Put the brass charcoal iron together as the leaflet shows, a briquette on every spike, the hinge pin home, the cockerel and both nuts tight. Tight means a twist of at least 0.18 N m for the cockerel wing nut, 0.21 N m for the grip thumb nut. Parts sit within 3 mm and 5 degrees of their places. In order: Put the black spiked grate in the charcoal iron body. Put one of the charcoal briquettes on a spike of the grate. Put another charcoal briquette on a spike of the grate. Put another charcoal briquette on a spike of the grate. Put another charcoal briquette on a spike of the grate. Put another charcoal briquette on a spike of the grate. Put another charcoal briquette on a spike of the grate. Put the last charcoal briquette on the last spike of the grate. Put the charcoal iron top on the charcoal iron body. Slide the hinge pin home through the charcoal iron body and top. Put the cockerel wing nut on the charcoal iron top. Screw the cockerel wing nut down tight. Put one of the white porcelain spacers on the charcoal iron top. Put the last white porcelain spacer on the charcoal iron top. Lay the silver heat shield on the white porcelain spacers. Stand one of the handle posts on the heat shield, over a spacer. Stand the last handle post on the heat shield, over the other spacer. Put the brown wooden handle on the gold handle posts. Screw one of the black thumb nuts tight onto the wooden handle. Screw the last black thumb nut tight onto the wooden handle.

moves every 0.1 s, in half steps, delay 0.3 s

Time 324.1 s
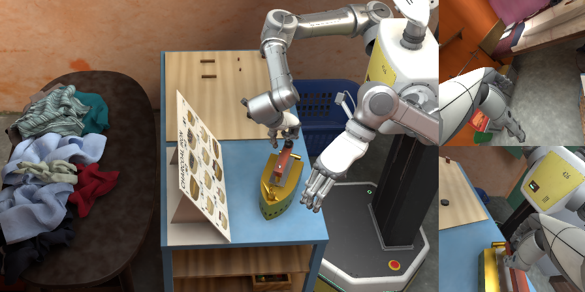C545 R558818568500600500582500557020t515527634i517580636m507547580r489544571e555756633 L566745457500600500572500570104t509510633i525388635m507387635r489387631e665733470

R510500467i499492499
R533498500i500491499e500494500
R564498539i501492499e482484539
R556496546i500499500e482488539
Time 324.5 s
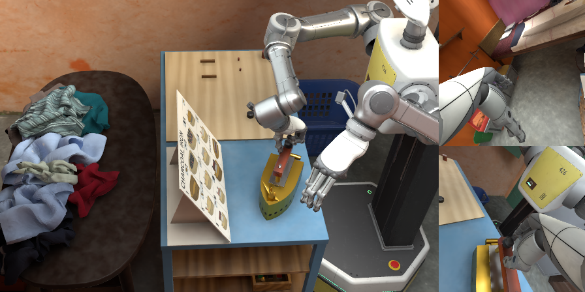C545 R562818562500600500582500557024t514524634i515583636m507547580r489544571e557757629 L567744457500600500572500570104t509510633i525388635m507387635r489387631e665733470

R528496526i500502501e493498513
Re501502496
Ri500501500
hold
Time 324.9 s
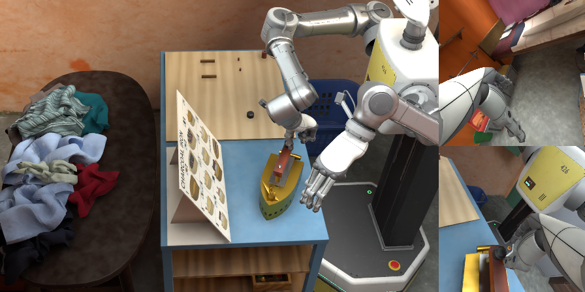C545 R571817567499600499582501557022t514523634i516576635m507546580r489544571e556754633 L566744458500600500572500570104t509510633i525388635m507387635r489387631e665733470

hold
hold
hold
hold
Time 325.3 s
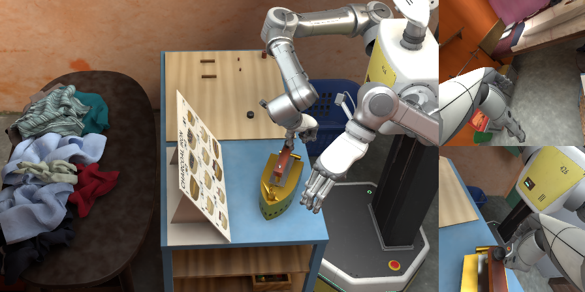C545 R572818567500600500582500557022t514523634i516577635m507547580r489544571e555754634 L566745457500600500572500570104t509510633i525388635m507387635r489387631e665734470

R490498508
R477498514
R473498523
R475498534t501504499
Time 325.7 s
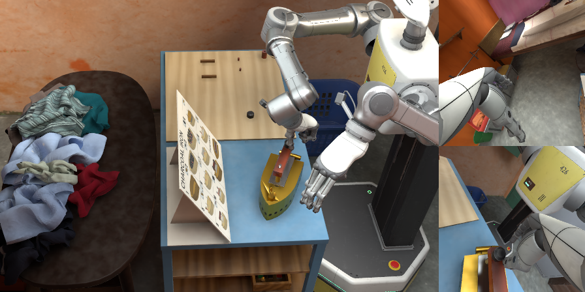C545 R572818567500600500582500557023t514523634i516577635m507547580r489544571e555754634 L566745457500600500572500570104t509510633i525388635m507387635r489387631e665734470

R488500538t501506499
R494498531t502509499
R470498498t502509499e505504483
R444498465t502509499e521508447
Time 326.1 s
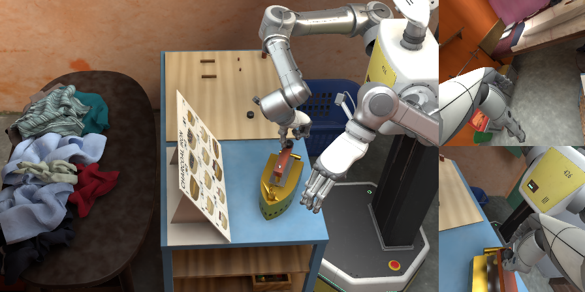C545 R566818571500600500582501557028t513518635i516577635m507547580r489544571e554755637 L566745457500600500572500570104t509510633i525388635m507387635r489387631e665734470

R465500461t500502500
R503500476t500498500
R524498482t500497501
R530498473
